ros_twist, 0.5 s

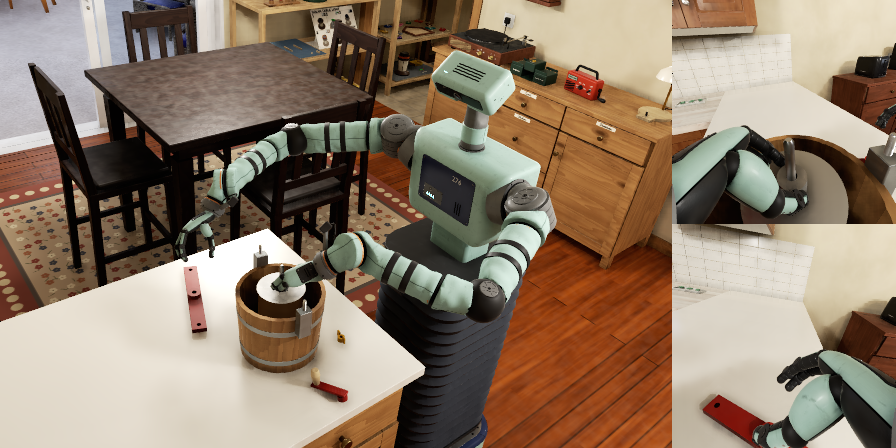R 668 -266 133, 17 55 -82, 95 -30 0, 51, tips 13 7 104, 20 71 106, 5 71 105. L 590 -2 191, 6 -64 -77, -100 -9 0, 15, tips 13 -19 105, 13 -56 105, 6 -36 54. Base. Camera 1201 908 1087, -53 -64 -55, -80 60 7

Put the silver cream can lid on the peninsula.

right_twist: {linear: {x: -0.008, y: 0.012, z: 0.019}, angular: {x: -0.03, y: 0.02, z: -0.03}}
right_gripper: {position: 0.042}
right_thumb: {thumb_x: 0.000, thumb_y: 0.011, thumb_z: 0.000}
right_index: {index_x: 0.000, index_y: -0.008, index_z: 0.000}
right_middle: {middle_x: 0.002, middle_y: -0.010, middle_z: 0.000}
left_twist: {linear: {x: 0.001, y: 0.000, z: 0.038}, angular: {x: 0.00, y: 0.00, z: 0.00}}
left_gripper: {position: 0.001}
left_thumb: {thumb_x: 0.000, thumb_y: 0.000, thumb_z: 0.000}
left_index: {index_x: 0.000, index_y: 0.000, index_z: 0.000}
left_middle: {middle_x: 0.000, middle_y: -0.002, middle_z: -0.001}
cmd_vel: {linear: {x: 0.000, y: 0.000}, angular: {z: 0.000}}
